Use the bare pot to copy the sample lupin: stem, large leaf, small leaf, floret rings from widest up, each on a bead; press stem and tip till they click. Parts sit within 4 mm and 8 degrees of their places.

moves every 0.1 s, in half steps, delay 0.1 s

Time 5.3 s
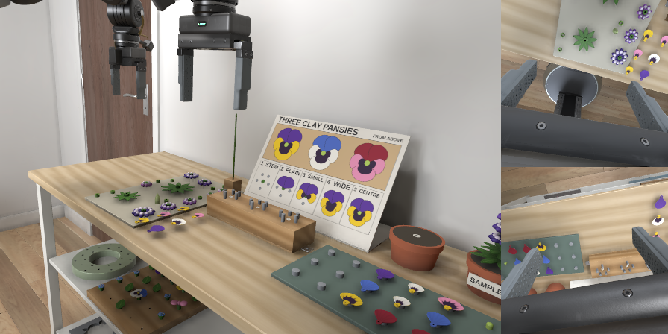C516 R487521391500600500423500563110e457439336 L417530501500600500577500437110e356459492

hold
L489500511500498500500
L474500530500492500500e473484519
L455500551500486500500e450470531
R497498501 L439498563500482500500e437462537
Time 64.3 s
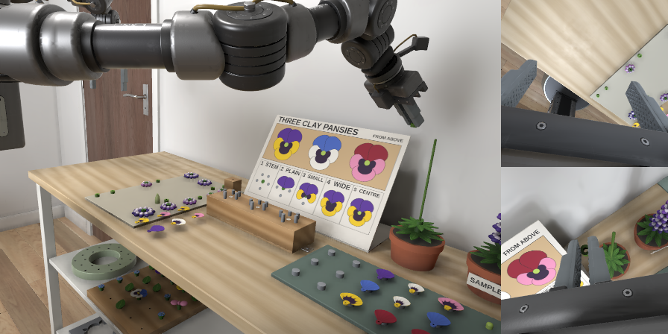C516 R596528436567568529539501408011e501496382 L381530560500600500597500475110e323453538

R527522481
R510516496
R503504499498500499500
hold
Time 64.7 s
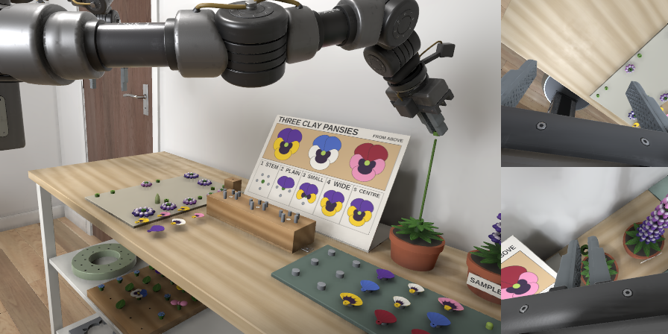C516 R601532432567568529539500408011e502497383 L381530560500600500597500475110e323453538

hold
R497504501
R497508501
R498514499
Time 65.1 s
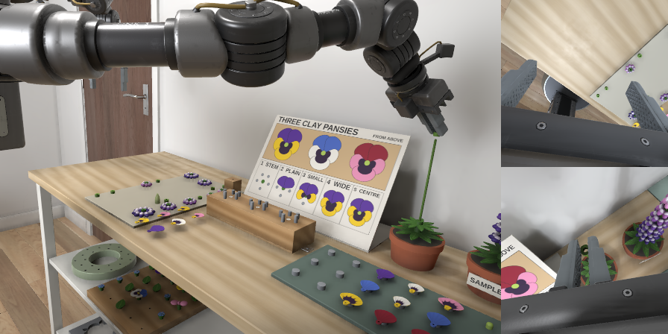C516 R601532432567568528539500408011e502497383 L381530560500600500597500475110e323453538

R500516500
R500512500
hold
hold
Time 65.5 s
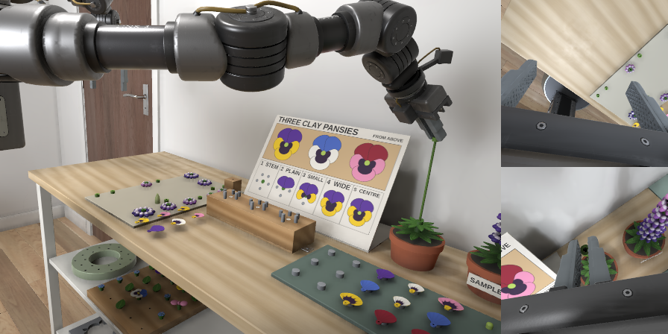C516 R601535432568568528539500408011e502499382 L381530560500600500597500475110e323453538

hold
R498528499
R498562499
R498598499
R500614500
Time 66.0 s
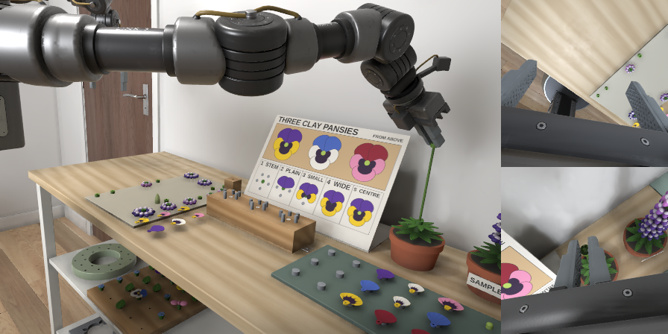C516 R601542432568568528539500408011e501504380 L381530560500600500597500475110e323453538

R500624500
R499624502
R497614501
R498600499
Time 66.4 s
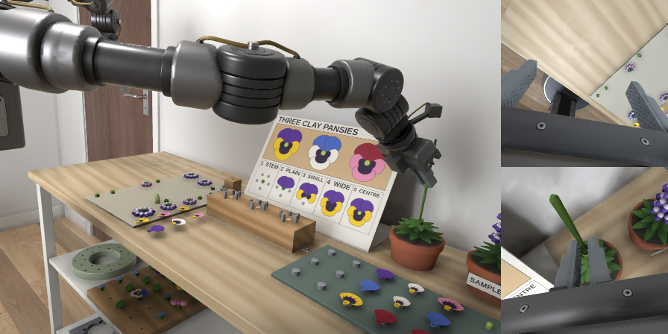C516 R601565432567568528539500408011e501515381 L381530560500600500597500475110e323453538

R500572500
R500546500500500500515
R500520500500500500514
hold
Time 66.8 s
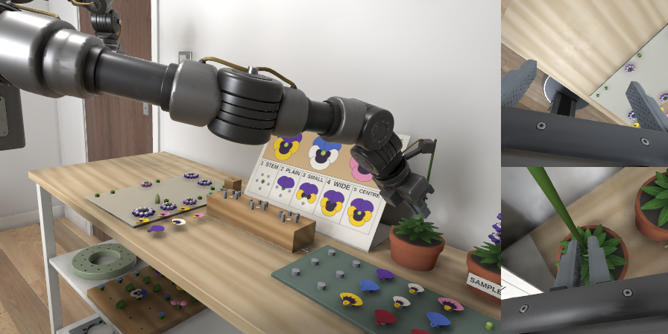C516 R601578432567568528539500408011e500520383 L381530560500600500597500475110e323453538

R500500500
hold
hold
hold
hold
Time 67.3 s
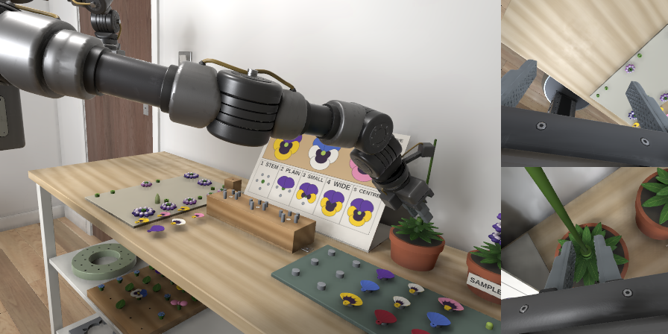C516 R601579432567568528539500408025e500520383 L381530560500600500597500475110e323453538

hold
R482490492
R459478483
R430464475
R408458477500498500500
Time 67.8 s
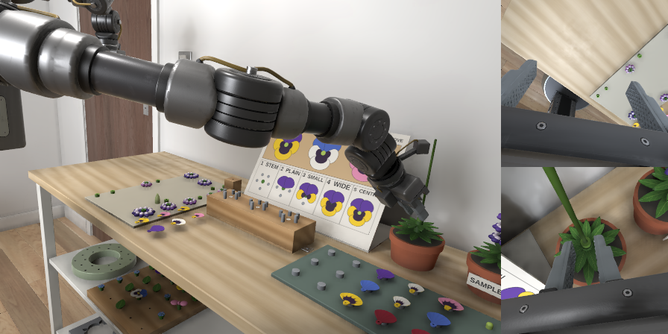C516 R595576430567568528539500408025e499518371 L381530560499600500597500475110e323453538

R388466494500488500500
R378478518500476500507
R371494539502466501500
R373500549501464503517
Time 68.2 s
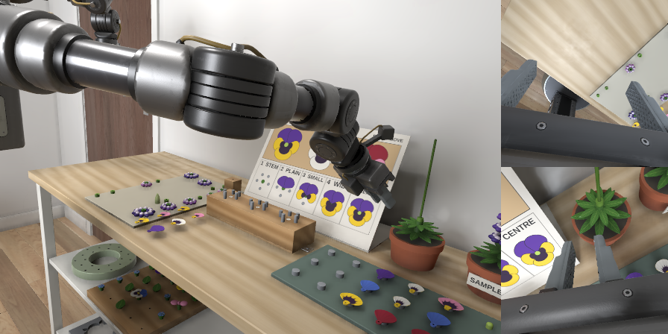C516 R572570432564568536550499413025e495512354 L381530560500600500597500475110e323453538

R378504553501464503500
R382504559500464500514
R385502567500464500500
R387502574499464502510
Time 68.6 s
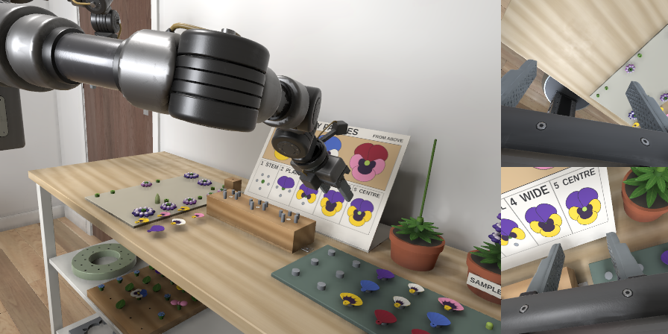C516 R547571444552568551571499429060e493510349 L381530560500600500597500475110e323453538

R391502580501464503500
R391506580501464503511
R391506574500464500500
R389506564500466500500e509510525
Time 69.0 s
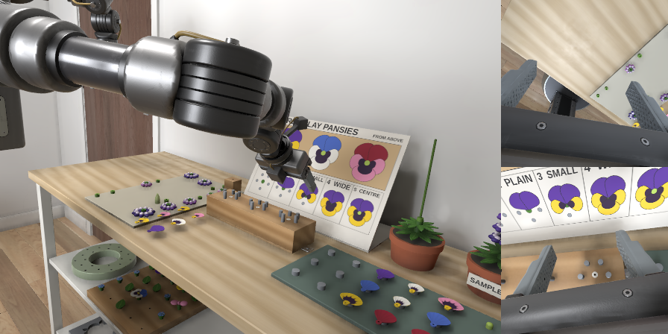C516 R526572459539568562585500447074e494513353 L381530560500600500597500475110e323453538

R384506556500466500500
R380506550500466500500
R374512537500466500500
R374516528499466502505
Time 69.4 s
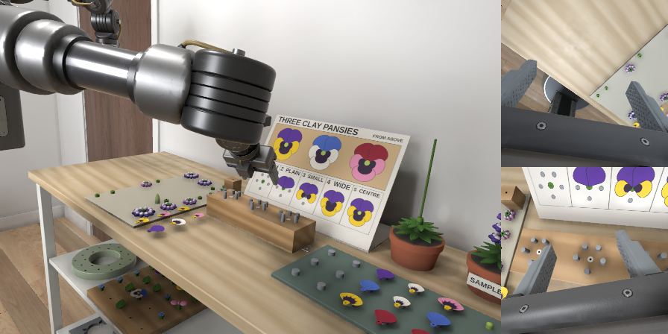C516 R506573467526568568594499465074e496516357 L381530560500600500597500475110e323453538

R372516521501466503500
R374514517502466501500
R372516512500466500497
R373516508500466500500
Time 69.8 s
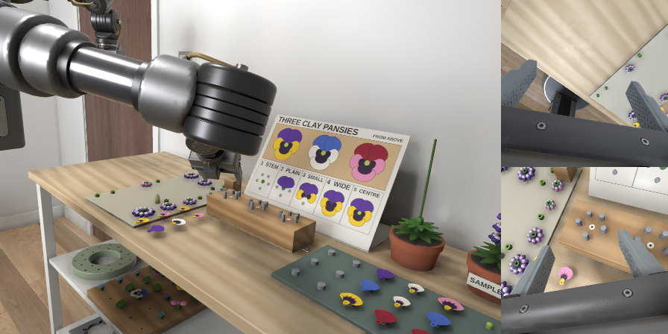C516 R481576470510568573599500487076e496520361 L381530560500600500597500475110e323453538

R374522502499468502500
R373526497499468502500
R373534497500468500500
R375538498500468500500
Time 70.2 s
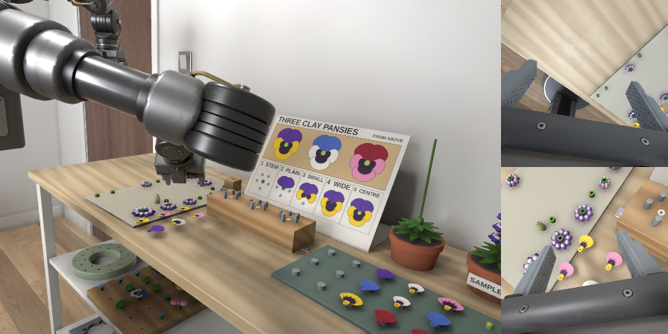C516 R457581470494568573600500508076e496527366 L381530560500600500597500475110e323453538

R383546501500478500500e490562544
R393550503500488500500
R423552509
R455548514
